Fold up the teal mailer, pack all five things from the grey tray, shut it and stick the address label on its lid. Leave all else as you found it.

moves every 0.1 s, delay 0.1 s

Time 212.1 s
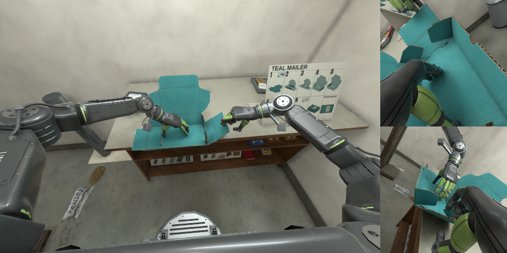C549 R544613347459591504409459508026t516518606i516575608m506543575r490541566l478539560e616584279 L481630351502600501401502489096t516509622i521394624m504393625r487393622l472396602e405558301 E496549

hold
hold
hold
hold
hold
hold
hold
hold
hold
Lt501499500
hold
hold
hold
hold
Lm499501501
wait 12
R499489502500500497500t500498501i500503500 L498499497m498502501
R498478504500499495500t499492510i499512514 L496489497498499503500
R497468506500498493500t500485517i499524518 L495475497498498503500t499502501
R496463506499498492500t500474514i500525511e494480520 L494464497499497503500t498504501m501499500
R493463505499498492500t499478506 L488465496500494502500m502499499
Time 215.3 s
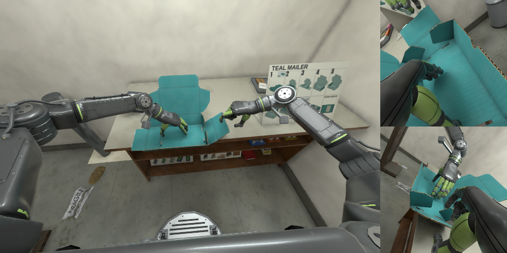C549 R543605348465594503407465507042t516510617i515591623m506543575r490541566l478539560e615580282 L480625349500600499401500487096t517509622i521394624m502395626r487393622l472396602e404554299 E496549

R489470504500498491500 L480473497500491501500e485479489
R476486503500498491500i500502500 L473480498500489500500
R464499502500497492500t500498500 L469483498500487500500
R459504501500497493500 L466485498500485500500
R460504500500497493500 L466486498499485500500e479487479
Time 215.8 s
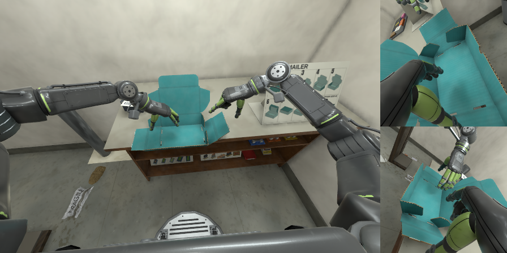C549 R534594351480598501402480503072t515488623i515606624m506543575r490541566l478539560e607573294 L469611349498600499405498470096t515512623i521394624m504394625r487393622l472396602e395544293 E496549

R460505499500497492500 L467488499500485500500
R461506499501498493500 L468492501500485500500
R466515499501498494500 L469501503500486499500
R471523500500498496500 L470507507501486499500
R475528501500498497500e480507509 L469511509501485499500e492502489
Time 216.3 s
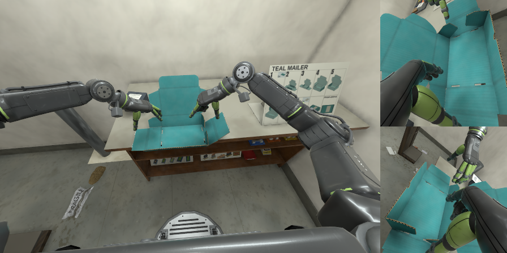C549 R514600351493600500400493498072t515488623i515606624m506543575r490541566l478539560e593574305 L451607349500600498417499444096t515512623i521394624m504394625r487393622l472396602e385540282 E496549

R477528501501498497500 L469510510501485499500
R478528500501499497500 L470509511501486500500
R479529499501499498500 L472510513501487500500
R486534498 L476513518501489500500
R493536498 L481516523501492500500
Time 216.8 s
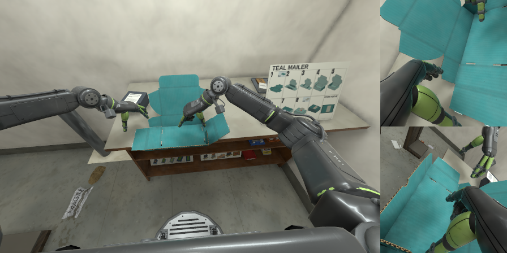C549 R502615352499600500400499495072t515488623i515606624m506543575r490541566l478539560e583578309 L435613356502600500435501424096t515512623i521394624m504394625r487393622l472396602e381542277 E496549

R498530499500500500500 L488513521500495500500
R500520500 L493509514500497501500
R500509500 L497504506501498501500
hold
L500499499
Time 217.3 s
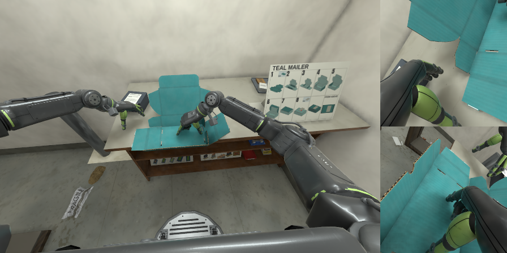C549 R499629352500600500400500495072t515488623i515606624m506543575r490541566l478539560e580584307 L428620365501600500442501418096t515512623i521394624m504394625r487393622l472396602e383546280 E496549

hold
hold
hold
R502498499 L502498499e502497502
L503498499
